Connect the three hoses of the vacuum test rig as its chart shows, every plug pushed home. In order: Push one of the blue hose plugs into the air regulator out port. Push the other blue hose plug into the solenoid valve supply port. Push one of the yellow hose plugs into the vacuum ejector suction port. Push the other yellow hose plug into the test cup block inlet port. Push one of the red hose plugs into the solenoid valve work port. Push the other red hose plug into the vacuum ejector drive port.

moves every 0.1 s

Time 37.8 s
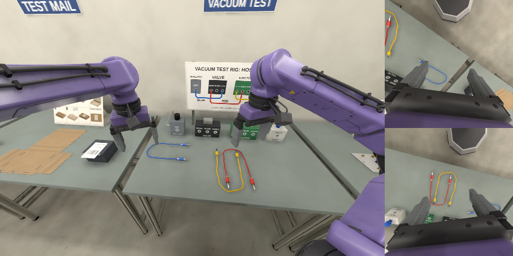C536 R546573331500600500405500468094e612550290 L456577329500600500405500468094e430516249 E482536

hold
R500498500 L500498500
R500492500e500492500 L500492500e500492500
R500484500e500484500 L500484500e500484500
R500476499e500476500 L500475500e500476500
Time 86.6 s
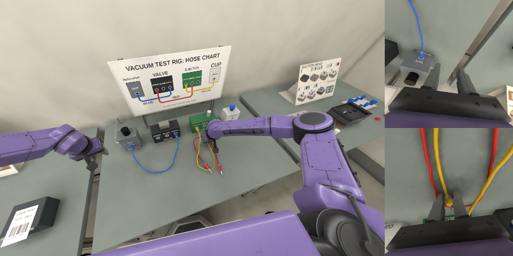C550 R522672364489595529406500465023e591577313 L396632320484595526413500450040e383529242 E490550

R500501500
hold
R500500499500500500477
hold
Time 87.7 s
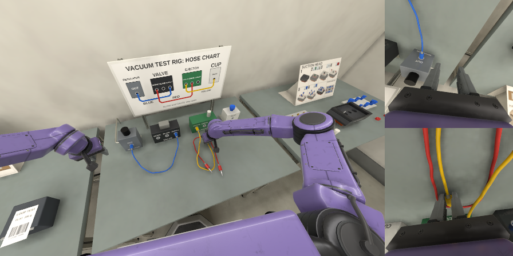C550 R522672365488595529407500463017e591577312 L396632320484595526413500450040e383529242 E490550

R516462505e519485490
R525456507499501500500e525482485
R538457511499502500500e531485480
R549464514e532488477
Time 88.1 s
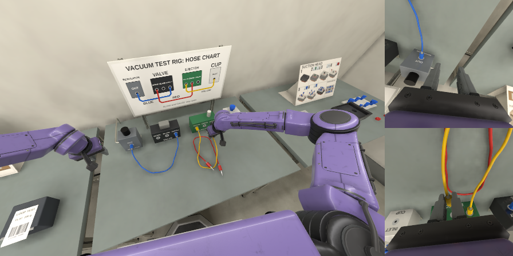C550 R530657367488595529407500464017e600571308 L396632320484595526413500450040e383529242 E490550

R558476517500502499500e532495475
R563487518500502499500
R564495519500503499500
R564499520500503500500
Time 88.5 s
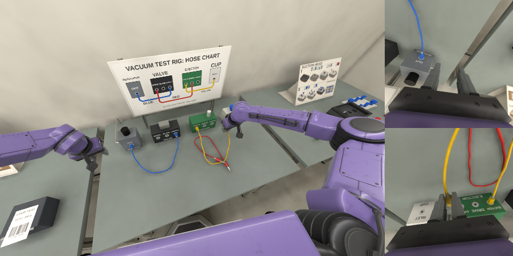C550 R551651373490595529406500466017e610570299 L396632320484595526413500450040e383529242 E490550

R561506524
R556512527500502500500e505510496
R541520530
R523524529500502499500
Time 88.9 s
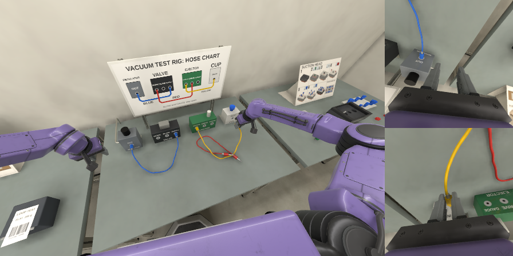C550 R571655382490595528405499468017e612573297 L396632320484595527413500450040e383529242 E490550

R507523524
R499518517
R497510509
R498504504
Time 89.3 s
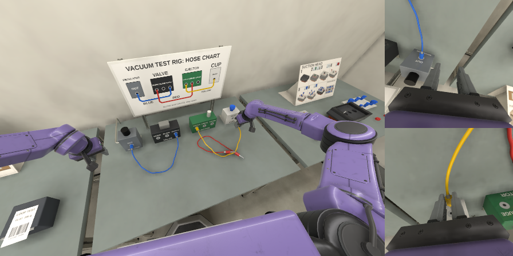C550 R573662389491595528405500469017e607576302 L396632320484595526413500450040e383529242 E490550

hold
hold
hold
hold
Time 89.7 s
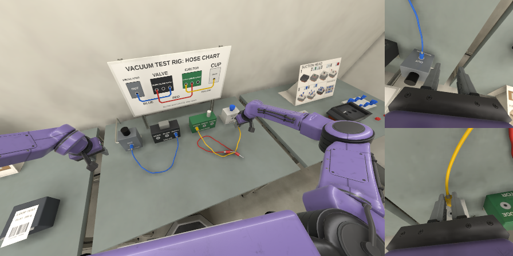C550 R573662390491595529405500469017e606576302 L396632320484595526413500450040e383529242 E490550

hold
hold
R499499500
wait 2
R500500500
hold
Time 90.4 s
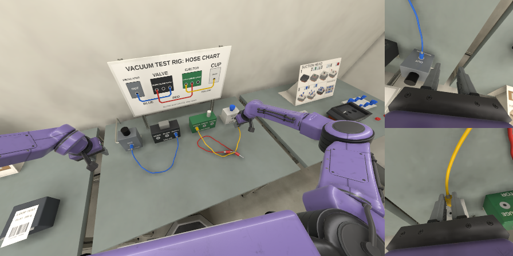C550 R573662390491595529405500469017e606576303 L396632320484595526413500450040e383529242 E490550

hold
R502500502
R503500504500499501500
R503499507
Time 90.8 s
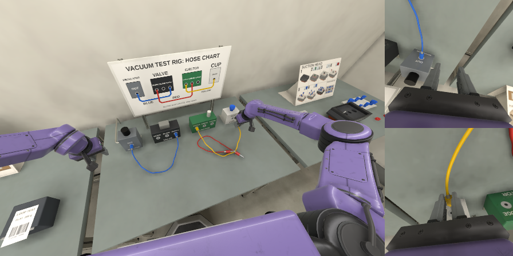C550 R573662390491595529405500469017e606576303 L396632320484595526413500450040e383529242 E490550

R501499508
R499499510
R497500510
R496500511
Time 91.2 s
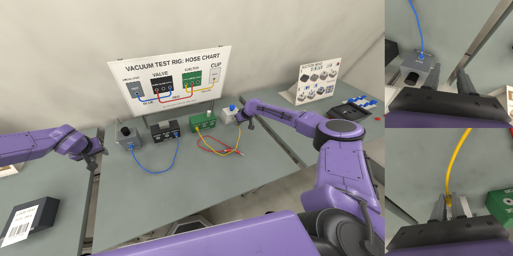C550 R573662393490595528405499469017e604577305 L396632320484595526413500450040e383529242 E490550

R496500512
R496500512
R495499513
R495499512
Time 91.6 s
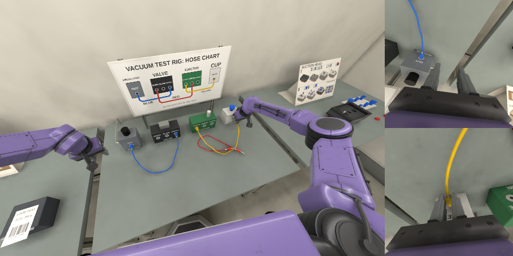C550 R572662398490596528405500468017e599578308 L396632320484595527413500450040e383529242 E490550

R495499514
R494500516
R494499516 L499501501
R494499516
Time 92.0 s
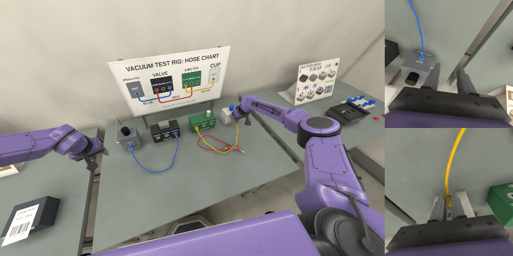C550 R571662401491596526405500468017e595579312 L396632320484595527413500450040e383529243 E490550

L499502503
R496499510
L499501501500499499500
R497499506
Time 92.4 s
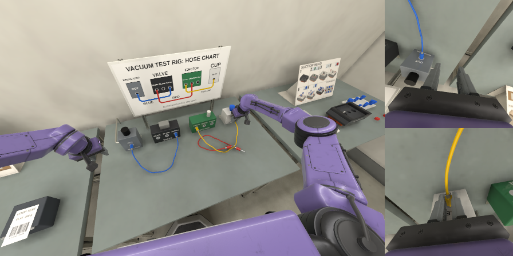C550 R570662403491596527405500468017e593580312 L396632320484595527414500450040e383529243 E490550

L499501502
R497499506
hold
R498499506 L500501502
R498499505
R499499503
